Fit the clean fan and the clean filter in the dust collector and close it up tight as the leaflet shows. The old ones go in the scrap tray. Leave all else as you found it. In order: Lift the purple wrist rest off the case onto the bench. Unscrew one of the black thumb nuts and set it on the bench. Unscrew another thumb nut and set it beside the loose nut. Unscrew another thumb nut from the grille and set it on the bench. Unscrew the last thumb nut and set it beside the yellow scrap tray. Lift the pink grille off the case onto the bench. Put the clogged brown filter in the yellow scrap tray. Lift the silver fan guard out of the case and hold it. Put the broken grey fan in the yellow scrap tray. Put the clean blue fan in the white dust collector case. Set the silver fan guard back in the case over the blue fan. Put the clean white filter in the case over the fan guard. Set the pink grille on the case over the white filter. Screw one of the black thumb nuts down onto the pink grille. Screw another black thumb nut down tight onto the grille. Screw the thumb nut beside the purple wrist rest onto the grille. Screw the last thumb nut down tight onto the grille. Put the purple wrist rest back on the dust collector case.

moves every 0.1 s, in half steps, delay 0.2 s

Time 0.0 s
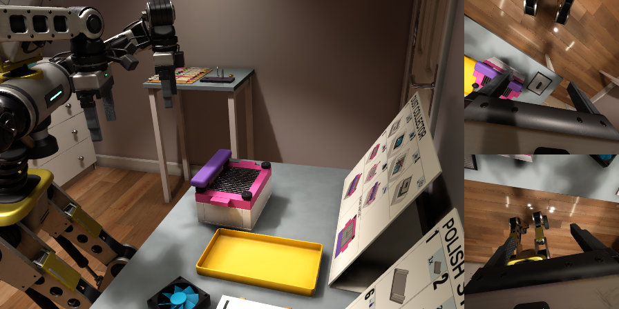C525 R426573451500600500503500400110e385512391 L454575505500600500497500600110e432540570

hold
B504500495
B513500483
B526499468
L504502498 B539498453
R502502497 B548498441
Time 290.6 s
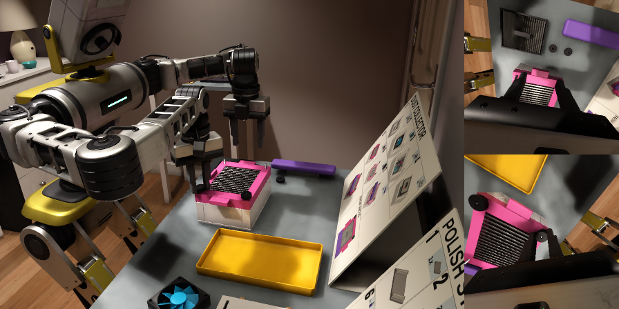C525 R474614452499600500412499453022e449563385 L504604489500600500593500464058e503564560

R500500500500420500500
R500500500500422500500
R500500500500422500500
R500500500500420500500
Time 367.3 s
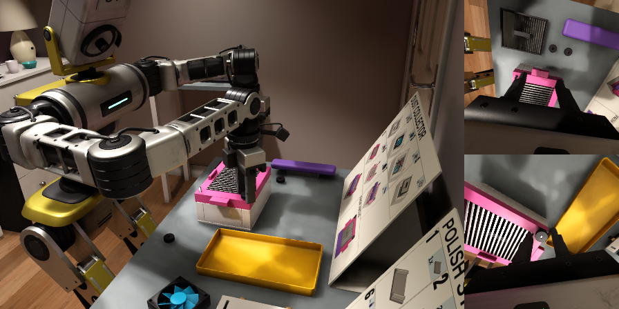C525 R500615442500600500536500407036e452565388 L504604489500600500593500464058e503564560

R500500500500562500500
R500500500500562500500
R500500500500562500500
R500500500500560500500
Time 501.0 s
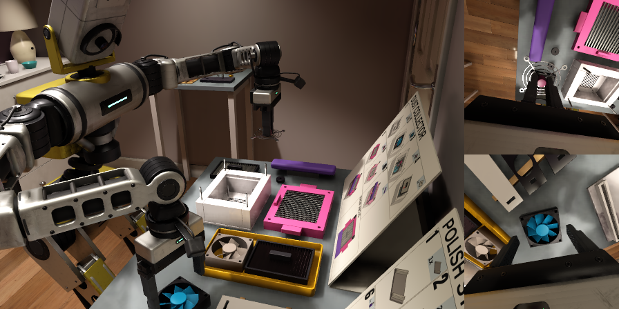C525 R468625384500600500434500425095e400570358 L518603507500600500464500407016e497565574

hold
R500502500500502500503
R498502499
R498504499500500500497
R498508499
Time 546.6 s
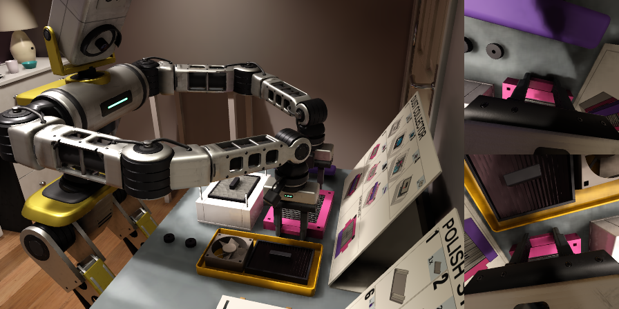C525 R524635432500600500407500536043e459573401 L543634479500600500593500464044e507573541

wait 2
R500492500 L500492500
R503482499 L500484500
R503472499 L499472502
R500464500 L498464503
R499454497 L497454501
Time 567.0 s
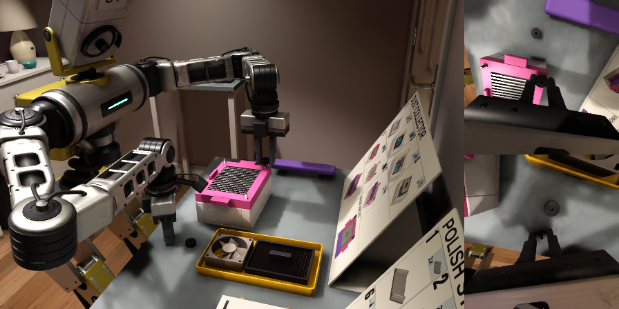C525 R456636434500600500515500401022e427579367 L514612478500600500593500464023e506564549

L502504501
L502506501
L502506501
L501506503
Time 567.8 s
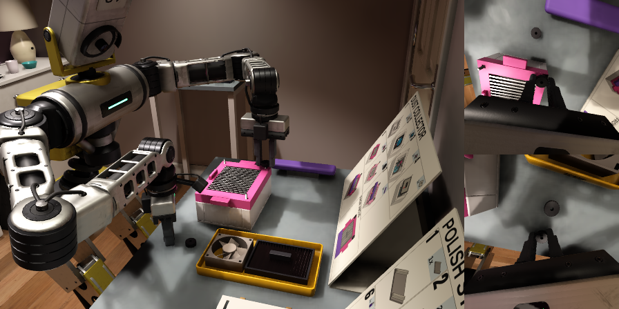C525 R456636434500600500515500401022e427579367 L514614478500600500593500464023e506565550

hold
hold
hold
hold
hold
hold
L502502501
L503502499
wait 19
L502500501501506498500
L502500501501518498500
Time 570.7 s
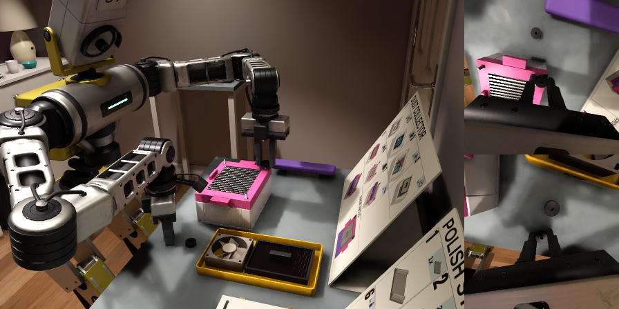C525 R456636434500600500515500401022e427579367 L514614478500600500593500464023e506565550

L503500499500528500500
L503500499500532500500
L502500501500532500500
L502500501501532498500
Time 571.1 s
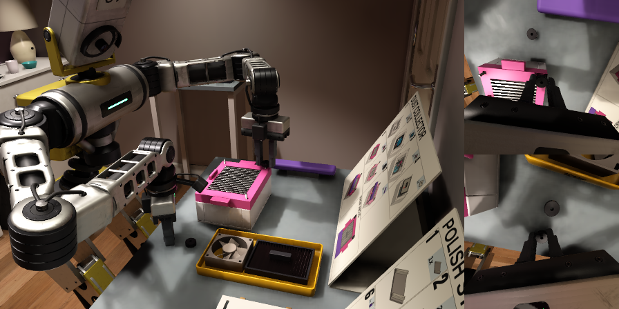C525 R456636434500600500515500401022e427579367 L514614478499600500587500451023e506565549

L502500501501532498500
L502500501500530500500
L502500501500530500500
L502502501500532500500
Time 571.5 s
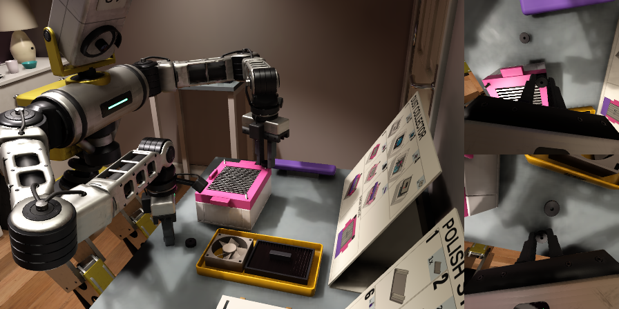C525 R456636434500600500515500401022e427579367 L514613478500600500573500432023e506565549

L502502501501532498500
L502500501501532498500
L503500499500532500500
L503500499500532500500
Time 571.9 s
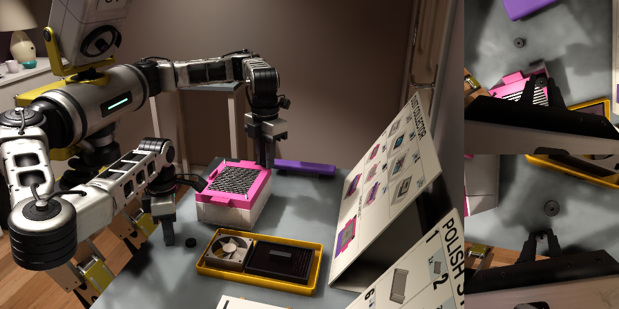C525 R456636434500600500515500401022e427579367 L514614478500600500555500417023e506566549

L502500501500530500500
L502500501498530499500
L503502499498532499500
L502502501501532498500
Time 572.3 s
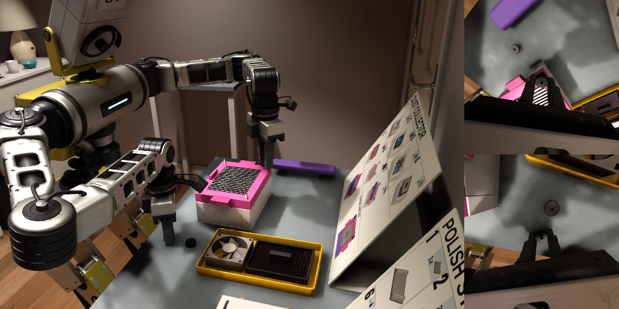C525 R456636434500600500515500401022e427579368 L514614478499600500535500406023e506566549

L502500501501524498500
hold
L503500499500504500500
hold
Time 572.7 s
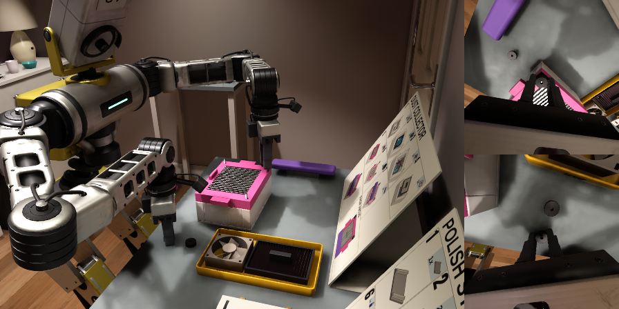C525 R456636434500600500515500401022e427579367 L514614478500600500516500401023e506566549

hold
L502500501500516500500
L502500501500546500500
L503500499501568498500
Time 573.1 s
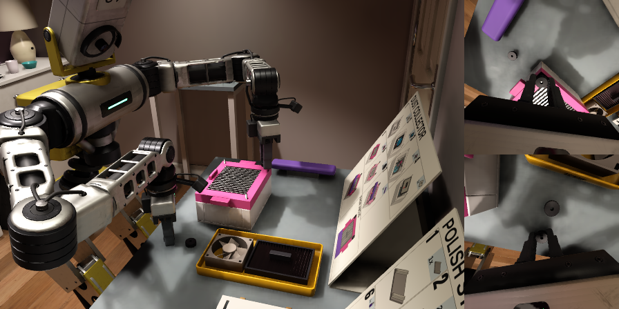C525 R456636434500600500515500401022e427579368 L514614478499600500514500401023e506566549

L503500499499574497500
L503500499498574499500
L502500501500574500500
L502500501500576500500
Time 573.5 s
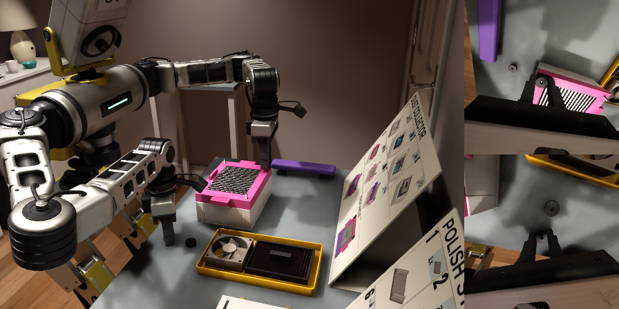C525 R456636434500600500515500401022e427579367 L514614478500600500466500406023e506566549

L503500499500576500500
L503502499500574500500
L503502499499574497500
L503500499499576497500
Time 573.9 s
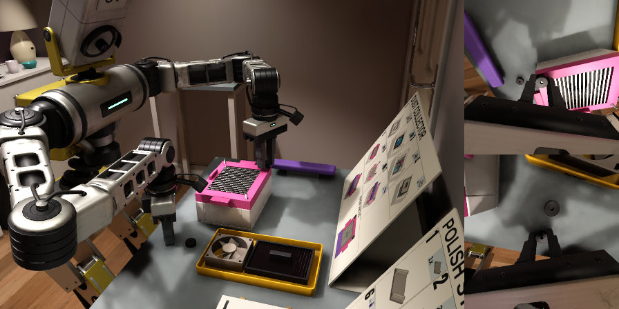C525 R456636434500600500515500401022e427579367 L514614478499600500421499438023e506567549

L502500501500576500500
L502500501500574500500
L503500499500574500500
L503500499500576500500
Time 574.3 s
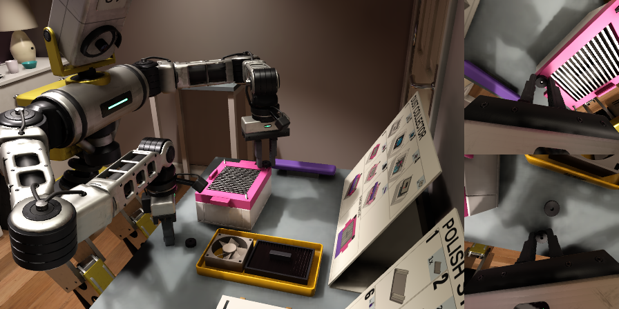C525 R456636434500600500515500401022e427579367 L514614478500600500401500489023e506567549

L503500499500576500500
L502500501499576497500
L502500501499574497500
L503500499500574500500
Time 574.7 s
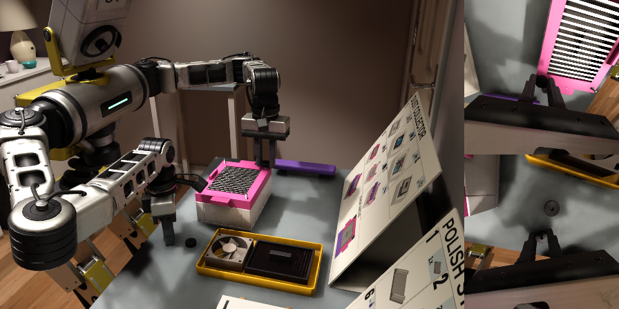C525 R456636434500600500515500401022e427579368 L514614478499600500410499544023e506568549

L503500499500576500500
L503500499500576500500
L502500501500574500500
L502500501500574500500
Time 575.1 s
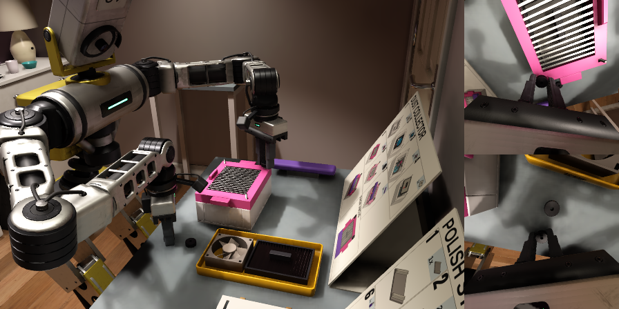C525 R456636434500600500515500401022e427579367 L514614478500600500447500585023e506568549

L503500499499576497500
L503500499499576497500
L503500499500574500500
L502500501500574500500
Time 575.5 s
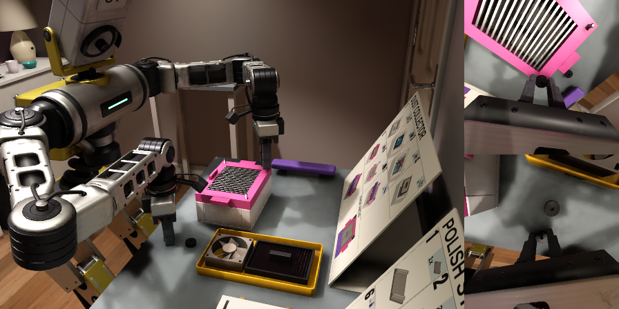C525 R456636434500600500515500401022e427579367 L514614478500600500500500600023e506568549

L503500499500576500500
L503502499500576500500
L503502499501574498500
L503500499499558497500
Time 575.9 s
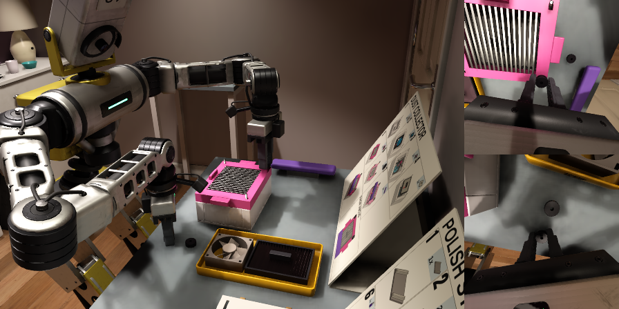C525 R456636434500600500515500401022e427579367 L514614478499600500553500585023e506569549

L502498501498530499500
hold
hold
L500500500500500500515
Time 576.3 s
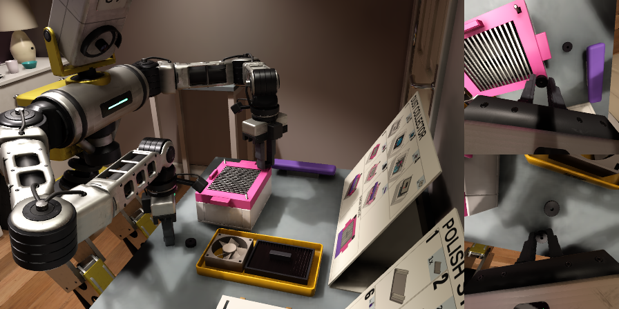C525 R456636434500600500515500401022e427579367 L514614478500600500578500563023e506569549

L500500500500500500513
hold
hold
hold
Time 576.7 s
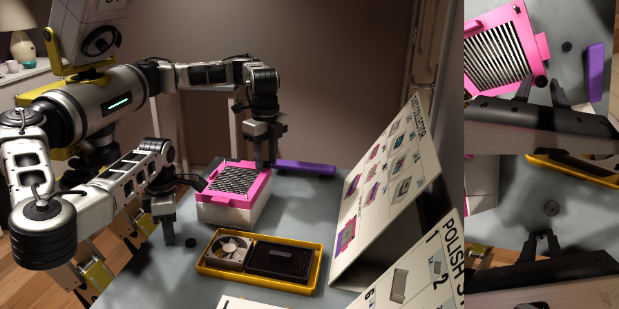C525 R456636434500600500515500401022e427579368 L514614478500600500578500563036e506569549

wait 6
L500500500500486500500
L500500500500462500500
L500500500500444500500
L500500500500438500500
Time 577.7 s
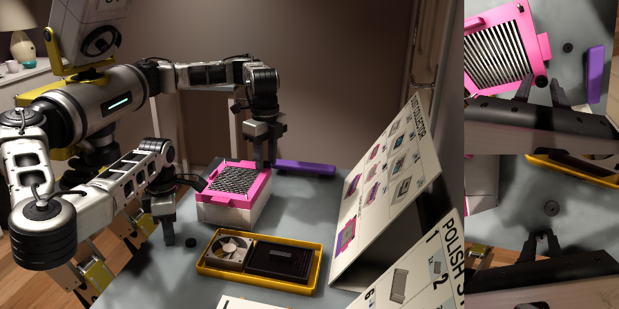C525 R456636434500600500515500401022e427579367 L514614478500600500573500569036e506569549

L500500500500438500500
L500500500500440500500
L500500500500440500500
L500500500500438500500
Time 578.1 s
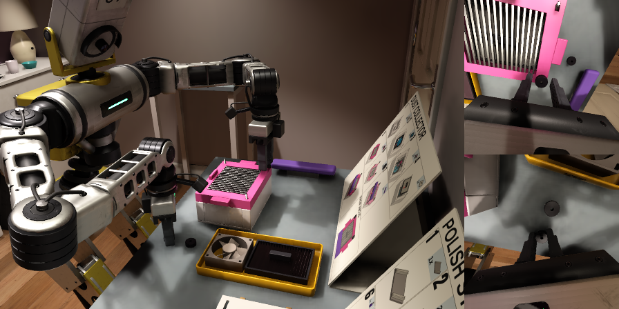C525 R456636434500600500515500401022e427579367 L514614478500600500534500594036e506569549

L500500500500438500500
L501500498500438500500
L501500498500438500500
L500500500500440500500
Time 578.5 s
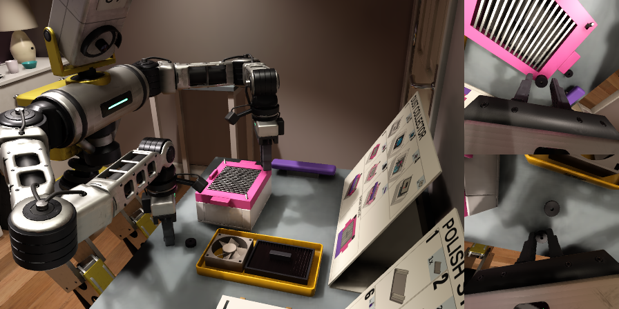C525 R456636434500600500515500401022e427579367 L514614478500600500489500599036e506569549

L500500500500440500500
L500500500500438500500
L500500500500438500500
L499500502500440500500
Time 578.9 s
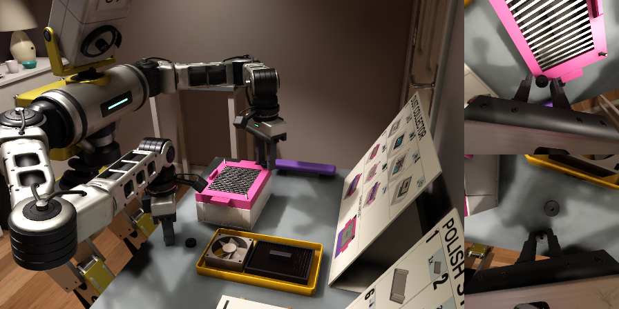C525 R456636434500600500515500401022e427579367 L514614478500600500450500587036e506570549

L499500502500440500500
L500500500500438500500
L500500500500438500500
L500500500500438500500
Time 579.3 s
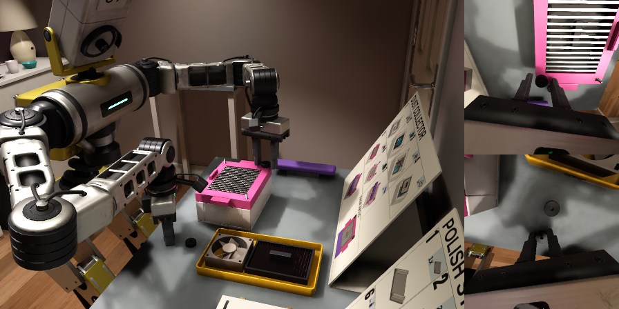C525 R456636434500600500515500401022e427579367 L514614478500600500414500550036e506570549

L500500500500438500500
L500500500500440500500
L500500500500440500500
L500500500500438500500
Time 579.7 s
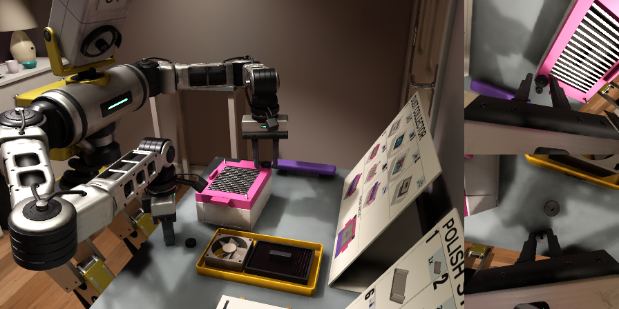C525 R456636434500600500515500401022e427579367 L514614478500600500400500506036e506570549

L500500500500438500500
L500500500500440500500
L500500500500440500500
L500500500500452500500
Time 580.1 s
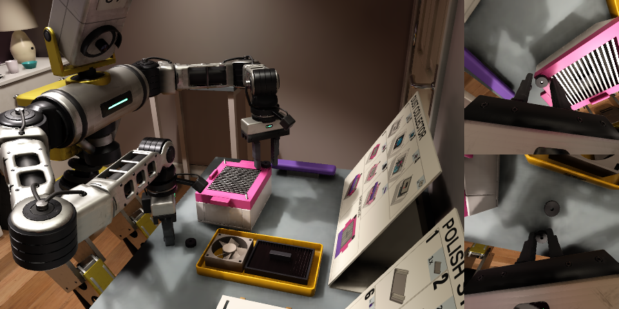C525 R456636434500600500515500401022e427579367 L514614478500600500408500461036e506571549

L500500500500476500500
hold
hold
hold
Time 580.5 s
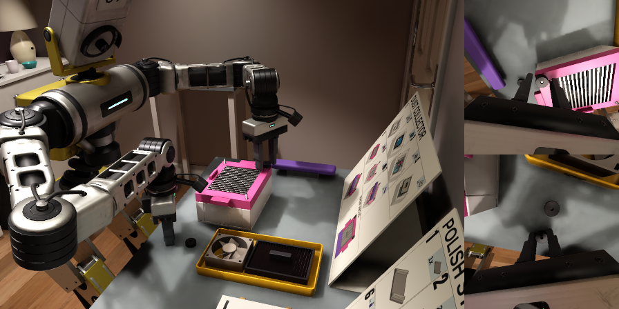C525 R456636434500600500515500401022e427579367 L514614478500600500423500437036e506571549

L498500499
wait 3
L500500500500500500496
hold
L500500500500500500496
hold
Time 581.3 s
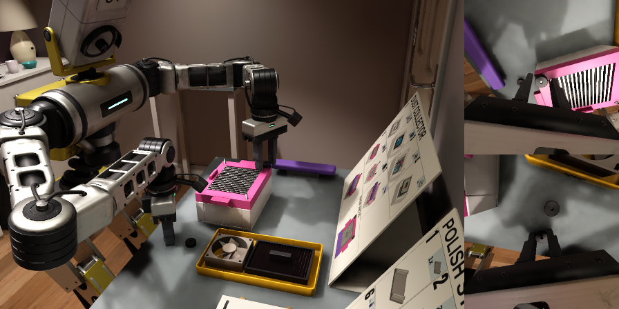C525 R456636434500600500515500401022e427579367 L514614478500600500422500437032e506571549

L500500500500500500496
hold
L500500500500500500496
hold
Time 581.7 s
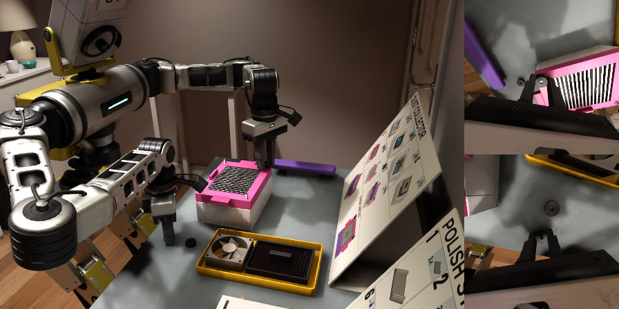C525 R456636434500600500515500401022e427579368 L514614478500600500422500437024e506571549

L500500500500500500496
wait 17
L500500500500518500500
L500500500500550500500
L500500500500572500500
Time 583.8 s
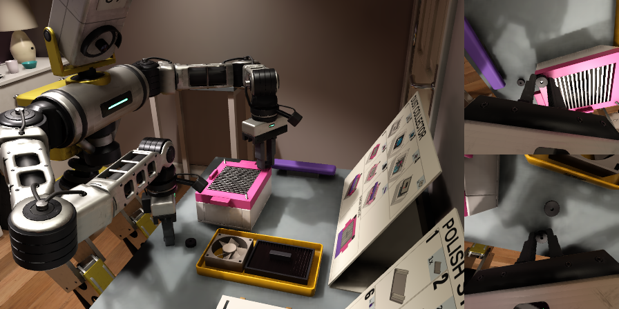C525 R456636434500600500515500401022e427579367 L514614478500600500421500438023e506571549

L500500500500578500500
L500500500500580500500
L500500500500580500500
L500500500500578500500
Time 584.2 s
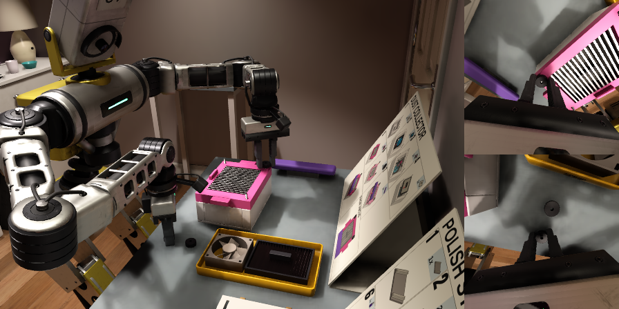C525 R456636434500600500515500401022e427579368 L514614478500600500401500486023e506571549

L500500500500578500500
L500500500500580500500
L500500500500580500500
L500500500500580500500
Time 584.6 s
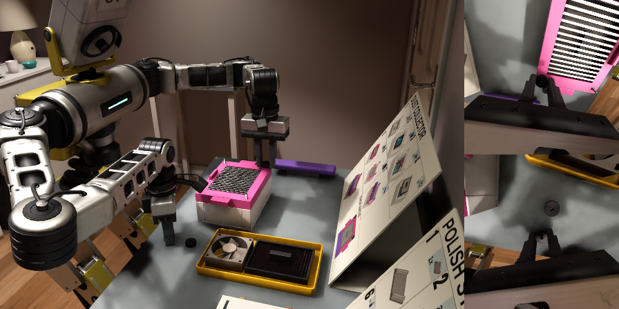C525 R456636434500600500515500401022e427579367 L514614478500600500410500544023e506571549

L500500500500580500500
L500500500500578500500
L500500500500578500500
L500500500500580500500
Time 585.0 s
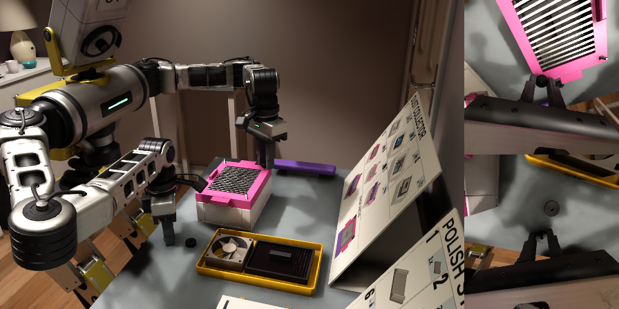C525 R456636434500600500515500401022e427579367 L514614478500600500451500587023e506571549

L500500500500580500500
L500500500500580500500
L500500500500578500500
L500500500500578500500
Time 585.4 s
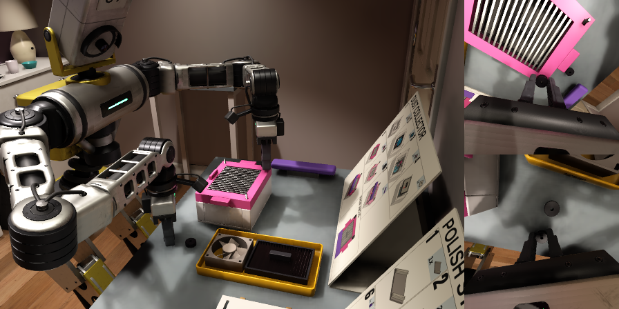C525 R456636434500600500515500401022e427579367 L514614478500600500509500600023e506571549

L500500500500580500500
L500500500500580500500
L500500500500562500500
L500500500500530500500
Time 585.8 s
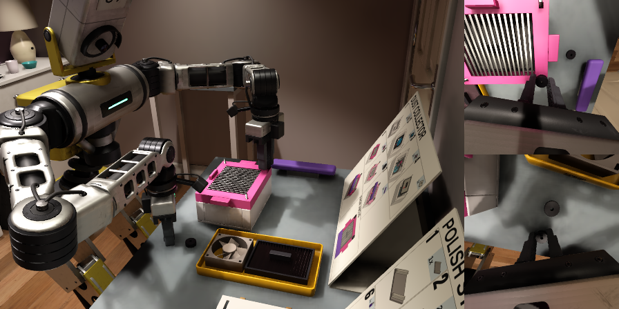C525 R456636434500600500515500401022e427579367 L514614478500600500563500577023e506571549

hold
hold
L500500500500500500514
hold
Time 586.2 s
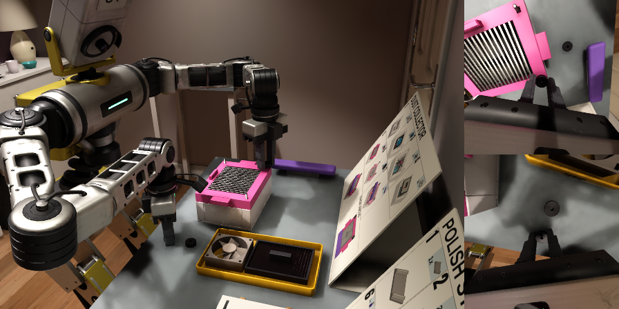C525 R456636434500600500515500401022e427579367 L514614478500600500578500563023e506571549

hold
hold
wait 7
L500500500500486500500
L500500500500462500500
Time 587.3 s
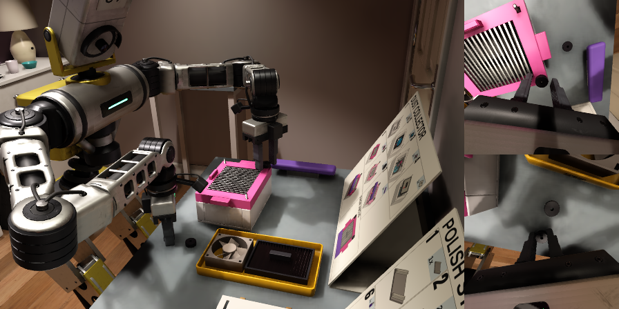C525 R456636434500600500515500401022e427579367 L514614478500600500578500563037e506571549

L500500500500444500500
L500500500500438500500
L500500500500438500500
L500500500500440500500
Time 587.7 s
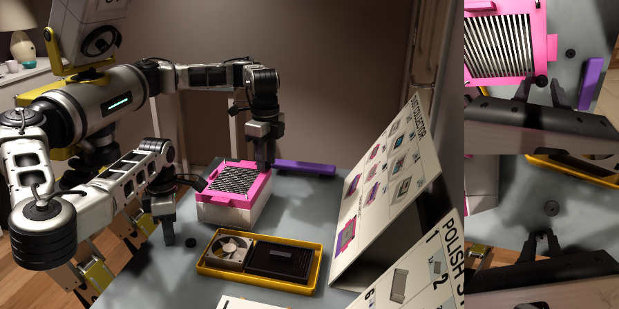C525 R456636434500600500515500401022e427579367 L514614478500600500555500583037e506571549

L500500500500440500500
L500500500500438500500
L500500500500438500500
L499500502500438500500
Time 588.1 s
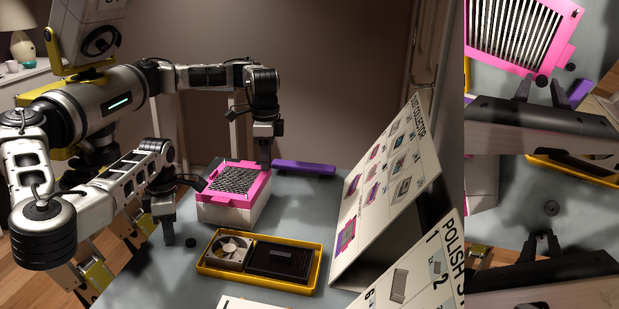C525 R456636434500600500515500401022e427579367 L514614478500600500512500599037e506571549

L499500502500440500500
L500500500500440500500
L500500500500438500500
L500500500500438500500
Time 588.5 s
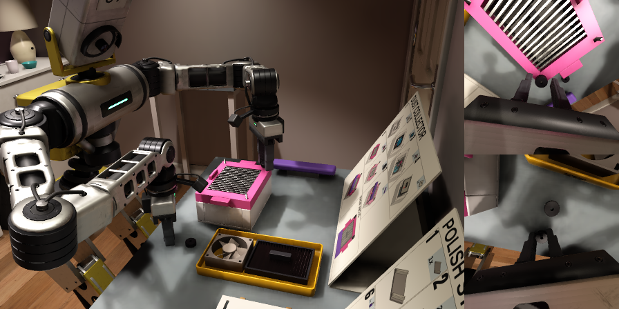C525 R456636434500600500515500401022e427579367 L514614478500600500467500594037e506572549

L500500500500438500500
L500500500500438500500
L500500500500440500500
L500500500500440500500
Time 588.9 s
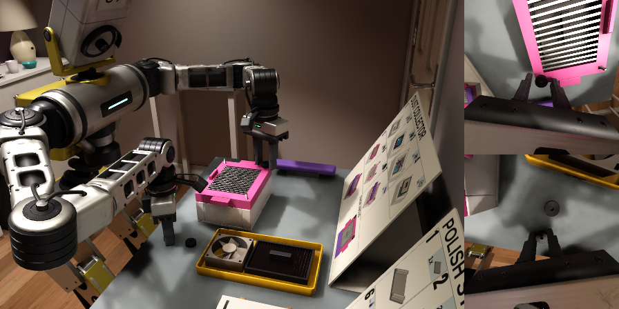C525 R456636434500600500515500401022e427579367 L514614478500600500427500569037e506572549

L500500500500438500500
L500500500500438500500
L500500500500440500500
L500500500500440500500
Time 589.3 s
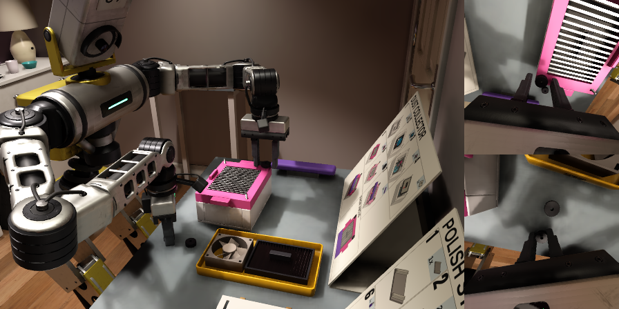C525 R456636434500600500515500401022e427579367 L514614478500600500404500529037e506573549

L500500500500438500500
L500500500500438500500
L500500500500438500500
L500500500500440500500
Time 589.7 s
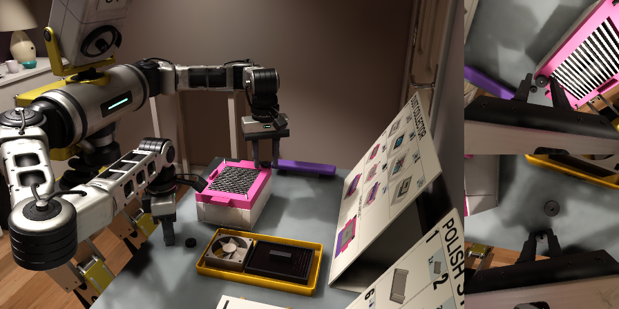C525 R456636434500600500515500401022e427579367 L514614478500600500401500483037e506573548

L500500500500440500500
L500500500500452500500
L501500498500476500500
hold
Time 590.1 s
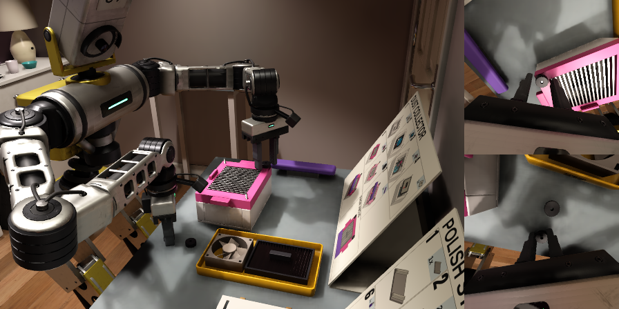C525 R456636434500600500515500401022e427579367 L514614478500600500419500442037e506573548

L500500500
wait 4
L500500500500500500496
hold
L500500500500500500496
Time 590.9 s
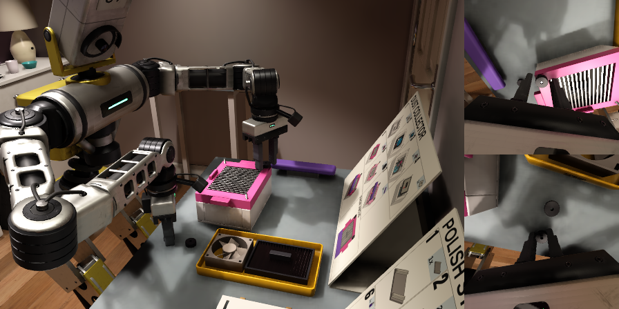C525 R456636434500600500515500401022e427579367 L514614478500600500422500437037e506573548

hold
L500500500500500500496
hold
L500500500500500500496
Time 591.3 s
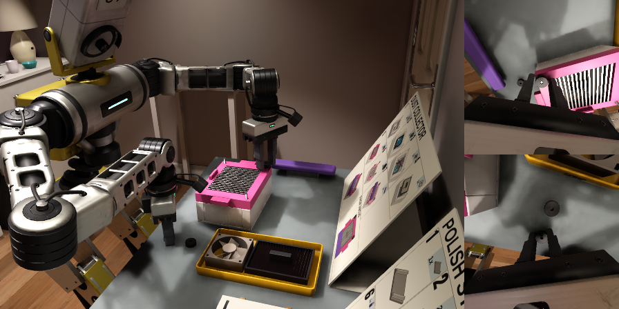C525 R456636434500600500515500401022e427579367 L514614478500600500422500437030e506573548

hold
L500500500500500500496
hold
L500500500500500500496
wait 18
L500500500500518500500
L500500500500550500500
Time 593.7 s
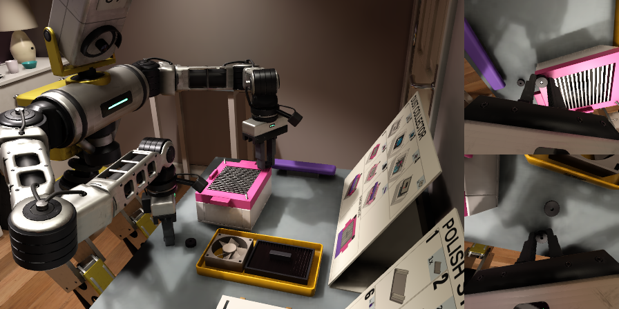C525 R456636434500600500515500401022e427579367 L514614478500600500422500437023e506573548

L500500500500572500500
L500500500500578500500
L500500500500580500500
L500500500500580500500
